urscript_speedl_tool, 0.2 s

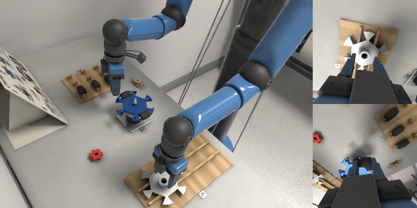R -75 656 710, 0 100 1, -26 -1 97, 39. L 112 734 408, 0 100 0, -64 0 77, 52. Base. Camera 796, 8 71 69, 99 -11 0

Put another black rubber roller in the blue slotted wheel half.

speedl(in_tool([-0.021, -0.155, 0.028, 0.01, -0.01, 0.30]), a=5) # right
rq_move(174) # right
speedl(in_tool([0.000, 0.000, 0.000, 0.00, 0.00, 0.00]), a=5) # left
rq_move(114) # left
set_base([0.000, 0.000, 0.00])
